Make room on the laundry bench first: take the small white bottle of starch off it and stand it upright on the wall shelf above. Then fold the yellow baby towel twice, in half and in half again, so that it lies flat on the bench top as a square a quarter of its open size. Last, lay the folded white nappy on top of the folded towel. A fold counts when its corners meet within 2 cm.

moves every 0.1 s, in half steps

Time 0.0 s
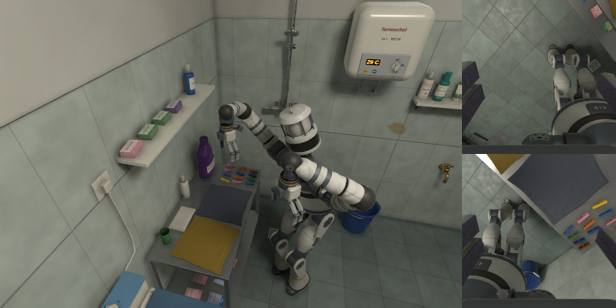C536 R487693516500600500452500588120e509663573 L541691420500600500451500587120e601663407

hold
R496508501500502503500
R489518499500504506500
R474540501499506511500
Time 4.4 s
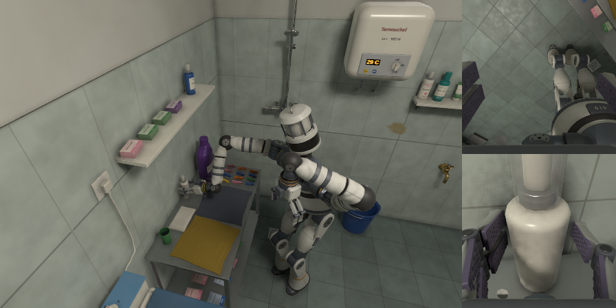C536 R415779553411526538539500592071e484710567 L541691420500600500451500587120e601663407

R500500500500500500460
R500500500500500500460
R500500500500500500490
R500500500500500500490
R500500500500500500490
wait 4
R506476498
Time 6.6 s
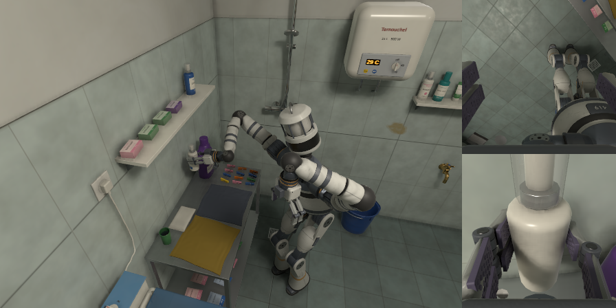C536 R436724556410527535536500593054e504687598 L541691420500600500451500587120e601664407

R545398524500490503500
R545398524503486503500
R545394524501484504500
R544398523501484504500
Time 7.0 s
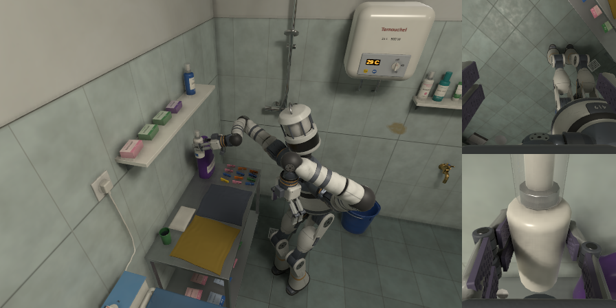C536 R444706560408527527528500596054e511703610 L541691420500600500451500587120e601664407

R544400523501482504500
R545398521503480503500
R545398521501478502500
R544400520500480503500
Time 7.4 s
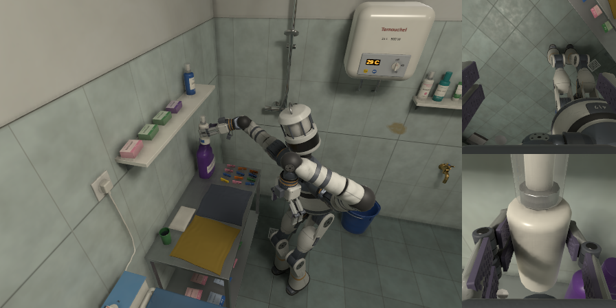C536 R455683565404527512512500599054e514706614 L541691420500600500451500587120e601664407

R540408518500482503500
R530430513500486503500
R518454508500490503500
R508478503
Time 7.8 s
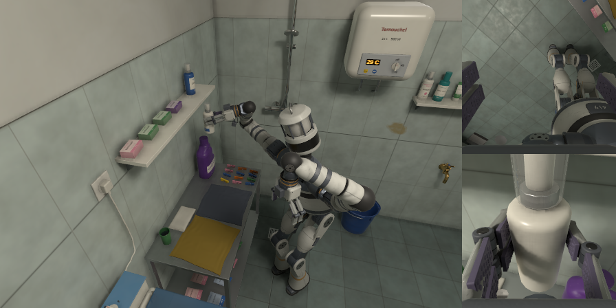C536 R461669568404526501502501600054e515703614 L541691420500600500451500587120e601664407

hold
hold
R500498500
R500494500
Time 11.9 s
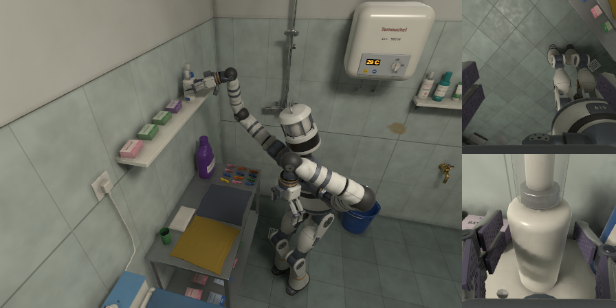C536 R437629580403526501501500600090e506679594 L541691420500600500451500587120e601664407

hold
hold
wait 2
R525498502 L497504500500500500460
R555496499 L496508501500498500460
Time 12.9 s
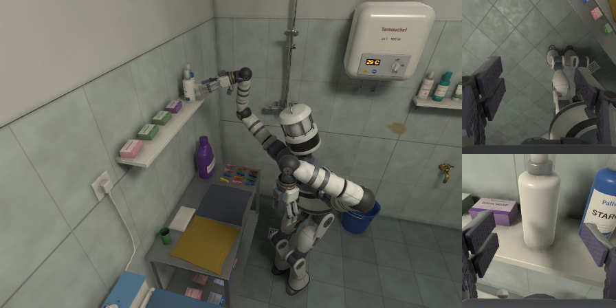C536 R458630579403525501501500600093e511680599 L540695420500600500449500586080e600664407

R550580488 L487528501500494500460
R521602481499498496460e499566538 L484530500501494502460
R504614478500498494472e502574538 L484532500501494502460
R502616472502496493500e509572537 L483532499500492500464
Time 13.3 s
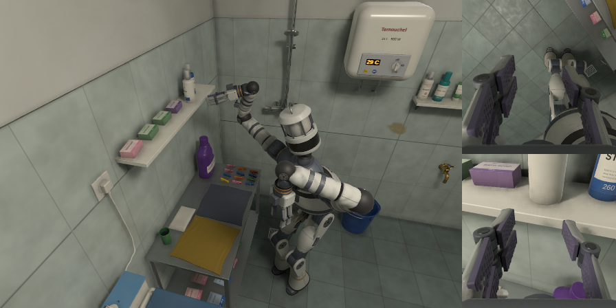C536 R465646577403524501501500600053e511693608 L537700420500600500446500584053e599666405

R501610459504492489500 L486532499500492500500
R502602445505488485500 L486532502500494500500
R500596431510486481500 L484534500501494502500
R499592421513482478500 L484534500500494500500
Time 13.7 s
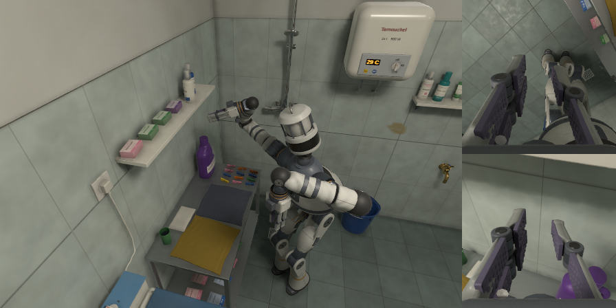C536 R465667568404530498496496600028e513702612 L534707420500600500442500581029e597667405

R500586415513480475500 L484534500500492500500
R503584412514478474500 L484534500498492501500
R507582411514478474500 L484532500500494503500e488512492
R510582409514478474500 L484532500501494502500
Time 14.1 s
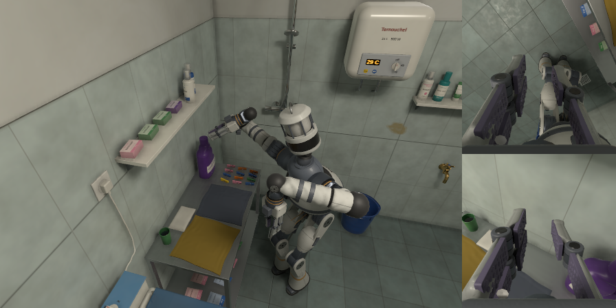C536 R466686548412546489481487597028e509700608 L530715420500600500437500578029e595668404

R513580412514478474500 L486530499501494502500
R514582413517476474500 L487528501500494500500
R518580415517476474500 L490526501500494500500
R521580415516476473500e459490451 L490522501
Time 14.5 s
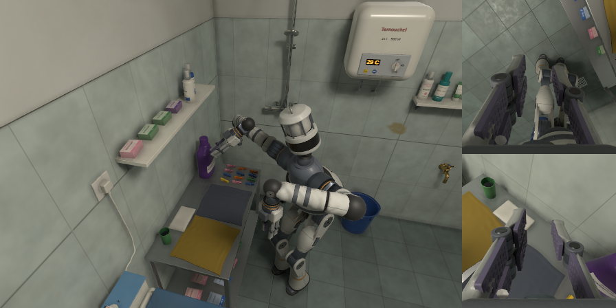C536 R468701533422560483466481592028e503696601 L528720420500600500434500575029e593670403

R522578419516476473500 L492516499501496502500
R522572428516478475500 L492514499
R519556446511484482500 L494510500500498500500
R512534465505490488500 L497508500
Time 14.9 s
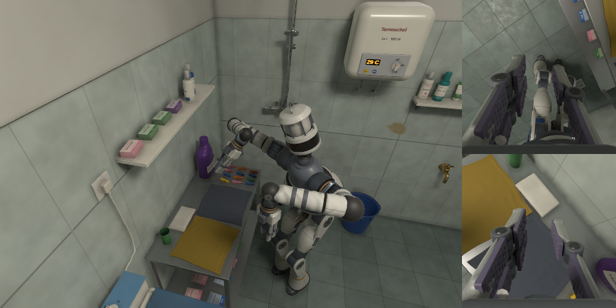C536 R473717517437575481449478583028e496695590 L526724420500600501433499574029e592671403

R507516483502494493500
hold
L500500500
hold
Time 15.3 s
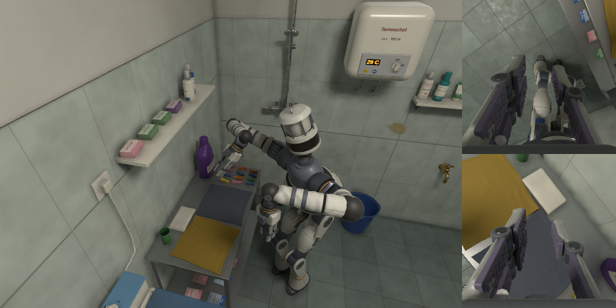C536 R474719515440577480446479581028e495695589 L526724420500600500432499574029e591671403

R500502500 L500502500
R497514500502500499500e503500503 L499514498e501496507
R496532498502500496500e505504506 L497532500502498499500e499496517
R496548498e505514506 L497548500e497510518
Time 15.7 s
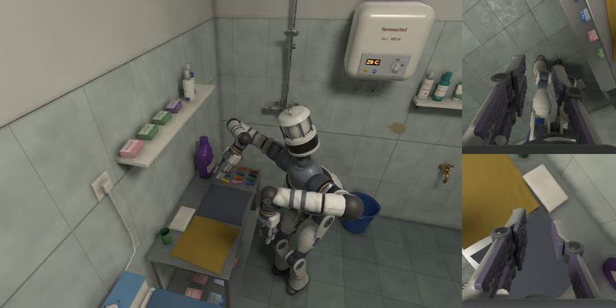C536 R473724514441579481446479581028e495695589 L526729420501600501432500573029e591670404

R500554500e507524508 L500554500502500499500e495542497
R501554502e507528508 L502552499e493570474
R503544500e505530506 L502544499e492576470
R500540500e505532503 L500542500e492572473
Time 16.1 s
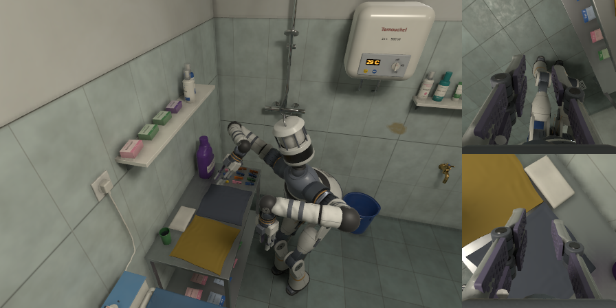C536 R474734514441578481446479581028e497700591 L526740420501600502432499573029e590682401

R500538500e504532502 L501538502498500501500e491566478
R500538500e500536500 L500538500e493562483
R500534500e496542498 L500536500e492558485
R501538502500500503500e493548498 L500538500e494558487
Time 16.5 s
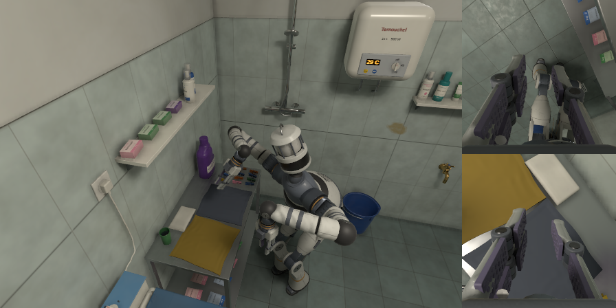C536 R474742514441578480445479581028e497708591 L526748420500600501432499573029e589695397

R501534502e492548497 L501534502e495554488
R501526502e492542497 L501526502498500501500e496548493
Le499526496
L500502500
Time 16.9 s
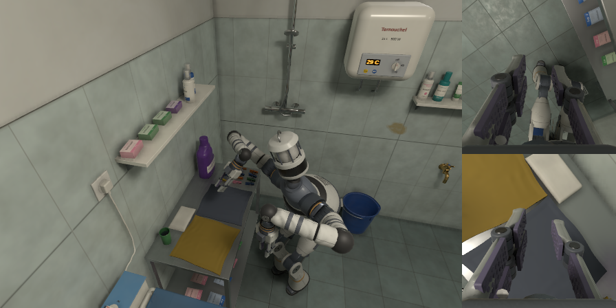C536 R474746515440577480446479581028e495716591 L526752420499600500432499574029e588704395

hold
R500502500500500500500
hold
R502502499
R506510492502496496500e491504489 L489508499500496500500e487510498
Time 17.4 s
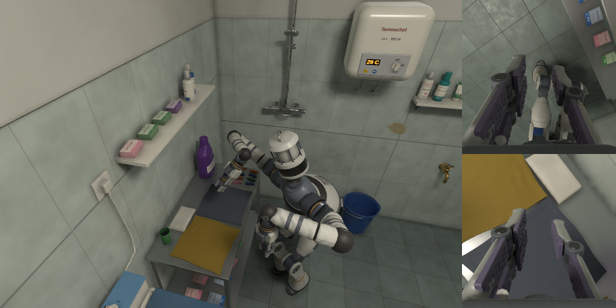C536 R474746515440577480446479581028e495716591 L526752420499600500432499574029e588704395

R511520482506492492500e481508479 L473518500500494500500e471520494
R516536467511488485500e470510463 L450530501500490500500e451528495
R524548455514482480500e464508450 L435540502501484502500e439528503
R529556448514480477500e467504444 L425546502501482502500e436522511
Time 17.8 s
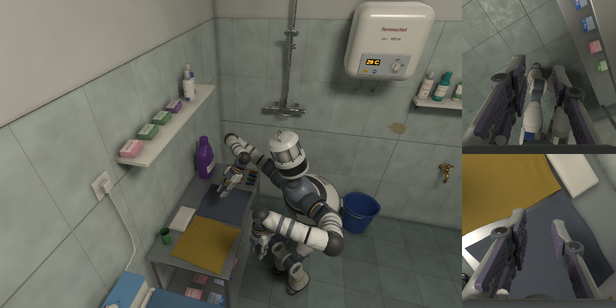C536 R477753509449584481437479575028e490717583 L517757420500600501427499568029e579709395

R532558445516478475500e470502441 L419550502501480502500e433518521
R532558445516478475500 L416550502500480503500e433518527
R532558445514478474500 L416550502500480503500e433522530
R530556447514478474500 L416550502500482503500e433526533
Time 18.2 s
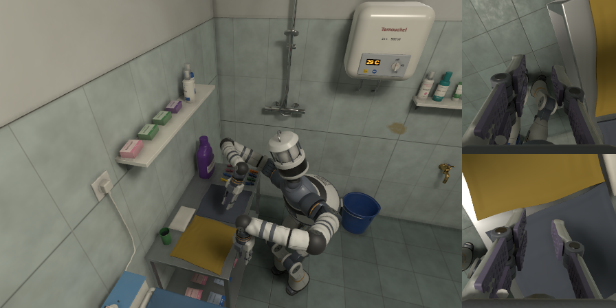C536 R484764497467593486424482562028e484718570 L500767421500600501418500558029e565713400

R532556448514478474500 L416552502500482503500e435530536
R533556447516478475500 L416550502498480504500e435528544
R532556445516478475500 L416550502498480504500
R529554448514478477500e489514430 L422546502498482504500
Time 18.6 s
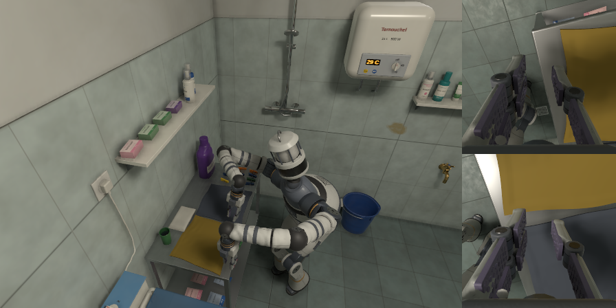C536 R491776486485599494413490548028e480721555 L484777421500600501411499546029e550719409

R526550453513480478500 L430542503498484504500
R519536467508486485500 L448528501498488504500
R514522480505492490500 L463520500500492503500
R505508490
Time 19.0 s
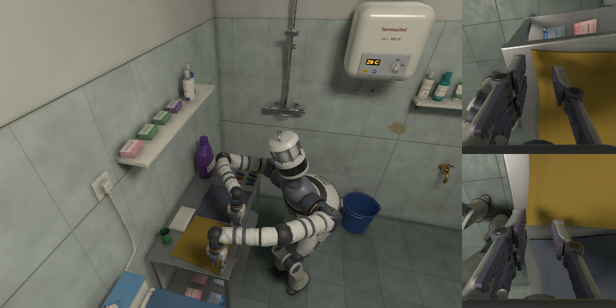C536 R495784479498600501408497538028e479723544 L473784421500600502407499538029e541727419

R502504496499498498500
L499500498
L497500500498500501500
hold
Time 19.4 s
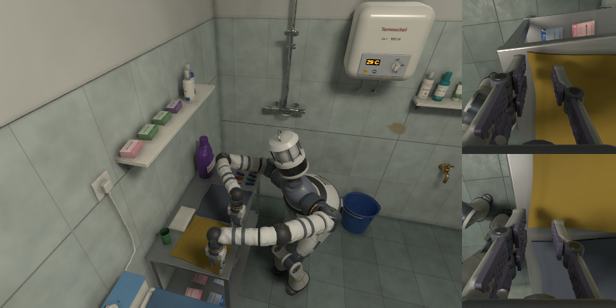C536 R495784479498600500407498537028e479724544 L472784421499600501407498537029e540727420

hold
R500502500 L500502500
R501516502 L503514500
R503532503 L504530502
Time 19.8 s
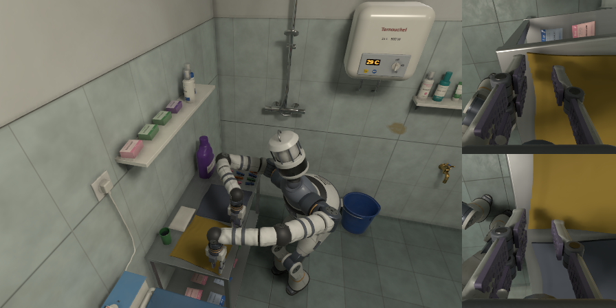C536 R495786479498600500407498537028e479724544 L472786421499600501407498537029e540727419

R503540503 L504540502
R503538503 L504540502498500501500
R503526503502500499500 L504526502
R501512502 L501512502
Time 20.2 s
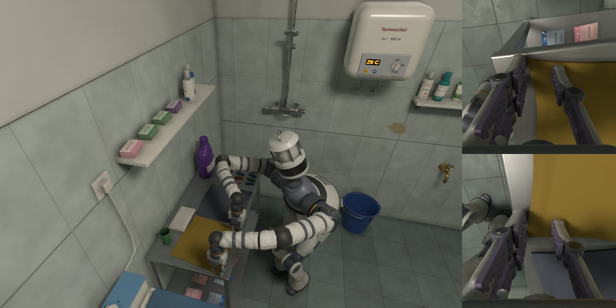C536 R496793479499600501407498537028e478727544 L473793421498600500407498538029e541729417

R500506500 L500506500
R500506500 L500506500
R500506500 L500506500
R500506500 L500506500
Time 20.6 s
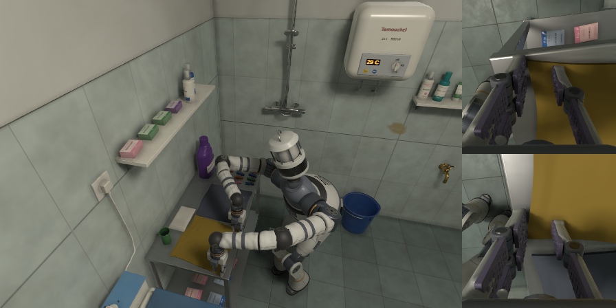C536 R496794479499600501407499537028e478728543 L473794421498600500407498537029e541730417

R500506500 L500506500
R500506500500500500490 L500508500500500500490
R498506501500500500490 L498506501
R498506501500500500490 L497506500502500499490
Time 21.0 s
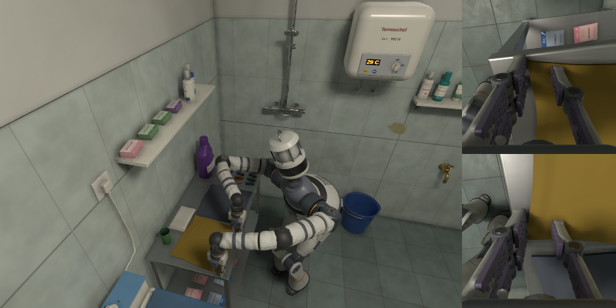C536 R496794479498600501407498537028e478728543 L473794421498600500407498537028e541730417

R496504501 L496506501
R494504502 L494506502500500500491
R493506504500500500490 L493506504499500498491
R493506504500500500491 L494504502499500498495
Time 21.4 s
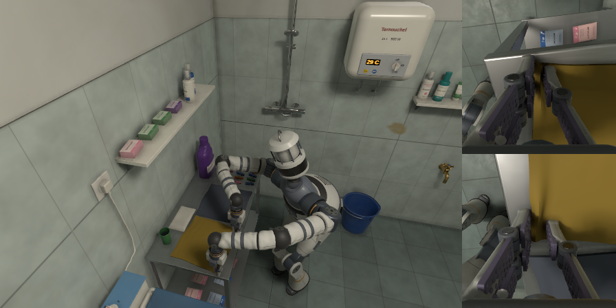C536 R495794480498600501407498537018e478728544 L472795422498600501407498537010e540731418

R490504504500500500491 L491506502500500500495
R491504502499500498492 L491506502
R494504502 L493506504
R494504502500502500495 L494506502
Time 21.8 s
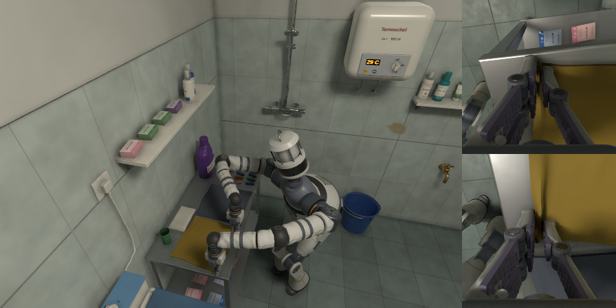C536 R493795480498600500407498537009e478728545 L470795422498600501407498537004e539732420

R497506503502500499495 L496504501500500500490
R498504501502500499495
hold
hold
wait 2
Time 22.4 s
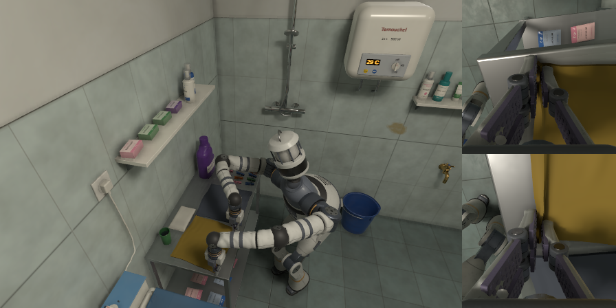C536 R493795481498600501407498538004e478728545 L470795422498600501407498537004e538732421

R516492494 L517492493499500498500
R535476485 L536476484
R555460475 L555460475500500497500
R566452472499500498500e514472461 L564450473
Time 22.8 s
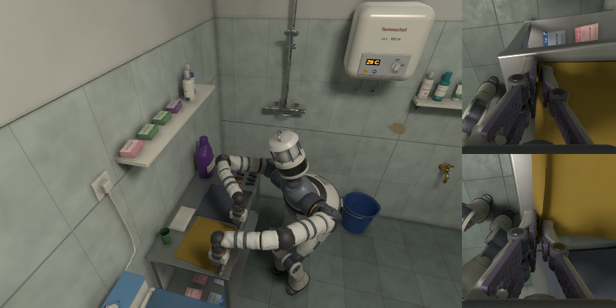C536 R498791479498600501407498538004e479724541 L474792421497600500407498538004e544726414

R567448470e517472456 L570446470
R564448470 L567444470
R551448476500500497500 L554444477500500494500
R531452486 L532452485
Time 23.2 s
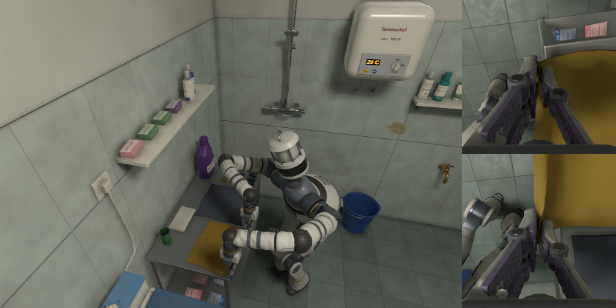C536 R512779472499600500407499538004e483718533 L489779415498600500407498538004e556717405

R484474506 L486474505
R440498523e483518544 L443496523e446522545
R418516534 L418516534500500503500
R414520536 L417520536504500510500
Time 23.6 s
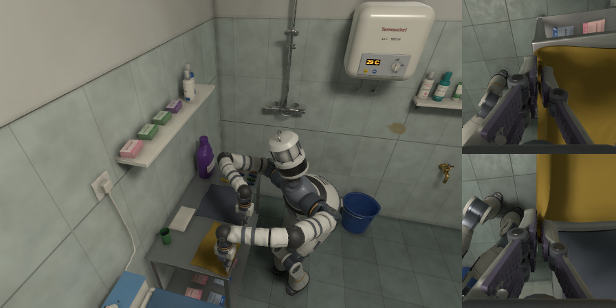C536 R504777476501600500407501538004e481719539 L481777418500600501407500538004e548720412

R418520534 L420520533505500517500
R420520533 L421522532506500522500
R430520530 L430522527507500520500
R445516522e493524528 L446516521506500516500
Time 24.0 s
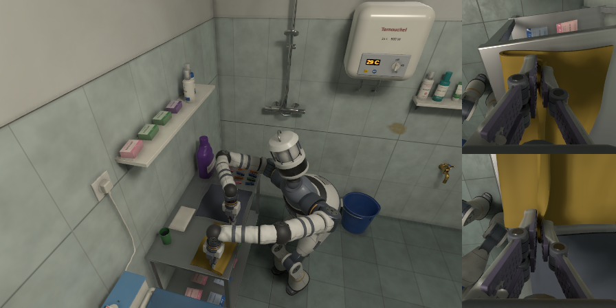C536 R489781481500600500407500538004e479723549 L467781423491599504408490538004e539726421

R471510512e495518515 L470508511502498511500
Re498506507
R500500500 L497500500500500503500
hold
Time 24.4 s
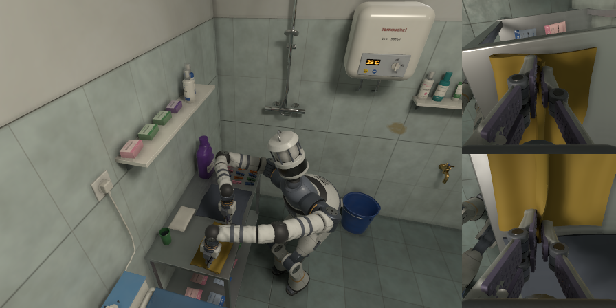C536 R484782484500600500407500538004e478725551 L462782425484599506408483537004e538728423

hold
R500500500
R496502501 L496500501498500501500
R484508506499500498500 L485504508494500505500
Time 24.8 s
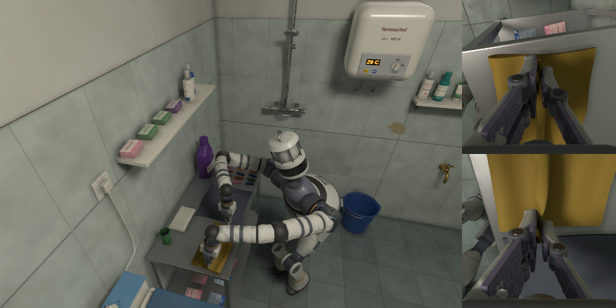C536 R483782484500600500407500538004e478725551 L461783426484599505409483537004e538728423

R471514512 L474510513488498508500
R456520517 L463514519481498512500
R449524518 L458518521478498514500
R454528517 L459520520479498513500
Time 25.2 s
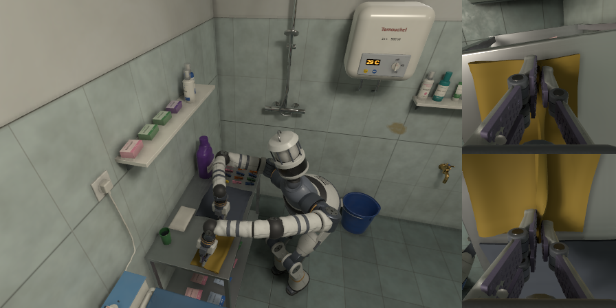C536 R475787487501600500407501538004e478728554 L454786429477597492410482538004e535729430

R461528516 L465522518482498513500
R467524513 L471520515485498510500
R474520510 L477516510489500509500
L486510505494500505500
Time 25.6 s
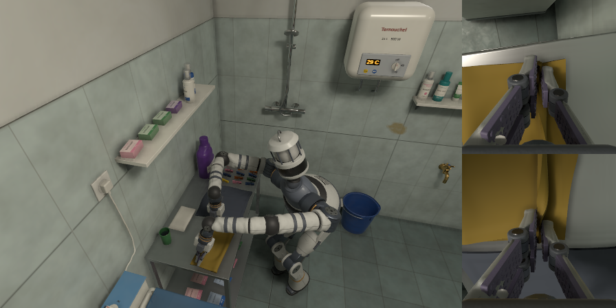C536 R468792489501600500407501538004e477731556 L448790432471594483410480539004e532732436

R496504501
hold
hold
R501500502500500500530 L500500500500500500530
hold
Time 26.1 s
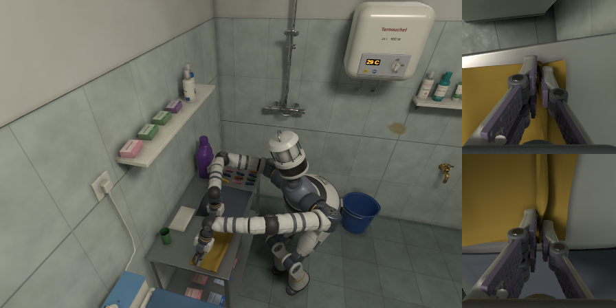C536 R468792489500600500407500538004e477731556 L448790432471594483410480539004e532732437

R500500500
hold
hold
hold
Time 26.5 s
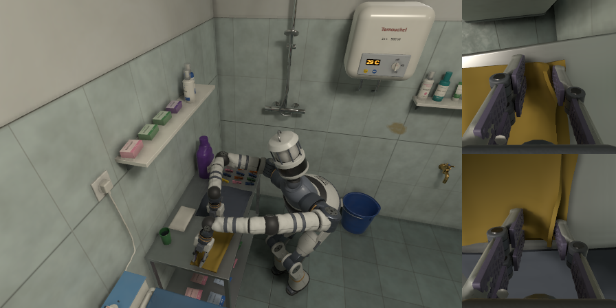C536 R468792489500600500407500538034e477731556 L448790432471594482410480539034e532732437

hold
hold
R500494500500498500500 L500492500
R498472501500496500500 L503468503500502500500
R498454501500490500500e504484505 L506450510499508498500
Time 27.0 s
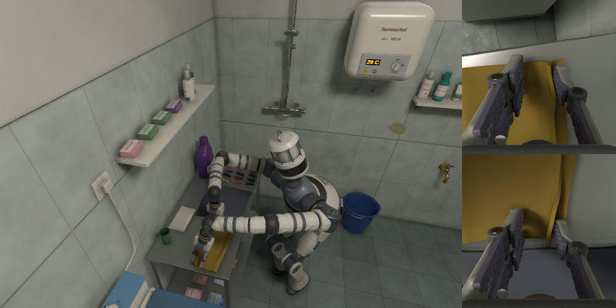C536 R468790490500600500407500536034e478730557 L448787432471594483411480540034e532731437

R498458501498478501500e503490503 L520456525496520495500
R497472503498466501500 L530476537496532493500
R495486504498462501500 L537492542495536491500e518470469
R495490504497462500500 L537496545495538491500
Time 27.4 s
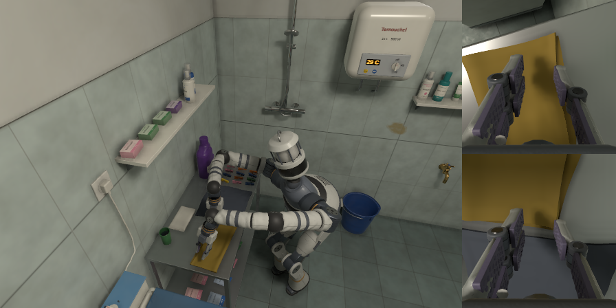C536 R468783490500600498401500517034e478728558 L453781439471595485419484556034e536723433

R497494503496462501500 L537500545495540491500
R497496503497462503500 L537502545496540490500
R495496504497462503500 L536500543496538490500
R495498504498460501500 L537502545496538490500
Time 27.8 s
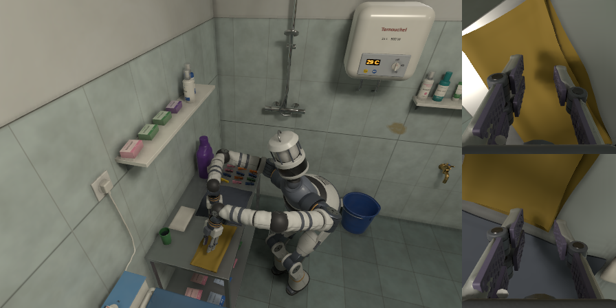C536 R467782491499600496400499493034e478728560 L460781447473596489434490575034e539719430

R495500504498462501500e499508508 L536502543496538490500
R497500503498462501500 L536502543496536490500
R497500503497462503500 L534502545495536491500
R497502503497462503500 L537504545494538490500e501498502
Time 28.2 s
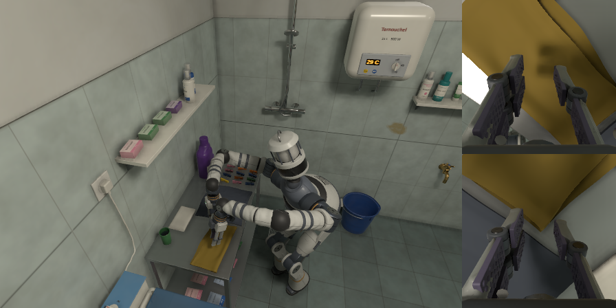C536 R466782491500600494407498462034e478729561 L468781457477597492459497591034e540716429

R495504504497462503500 L537506545494538490500
R495504504497462500500 L536506543496538490500
R497504505497462500500e498514507 L536506543496538490500
R498506504497462503500 L536506543495538491500
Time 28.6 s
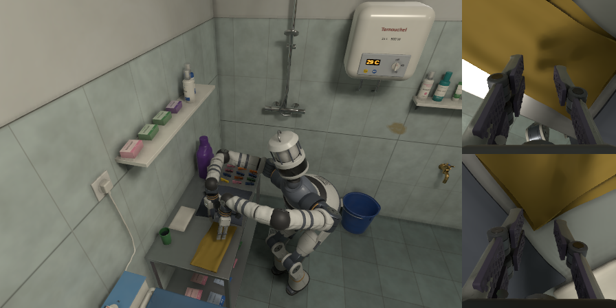C536 R465782492501600492421496438034e478731563 L475782466481598494485503599034e540715430

R497508503497462503500 L536508543495536491500
R497508503497462503500 L536508543495536491500
R495506504498462501500 L536508543495538491500e492508512
R497506505498462501500 L536508543495538491500
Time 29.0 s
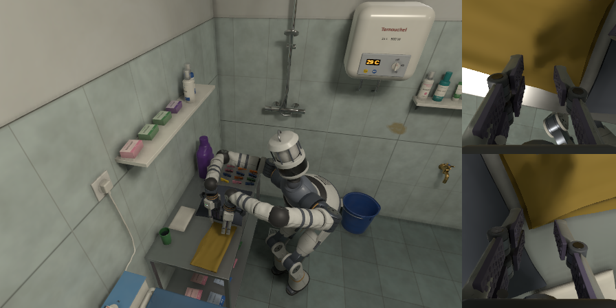C536 R465784493502600491441494419034e478733564 L482784475485599494512507599034e539715433

R497506503496464501500 L534508542496536490500
R497506503496468501500 L530506537496530493500
R497504503498476501500 L522506528498522494500
R498504501500486500500 L513502515499514496500
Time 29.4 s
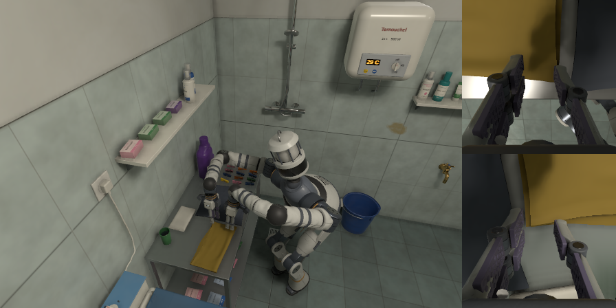C536 R464785494504599489461492408034e478734565 L488785483489599494533509594034e538715436

R500502500500494500500 L505502506
hold
hold
hold
R500504500 L500504500499500498500
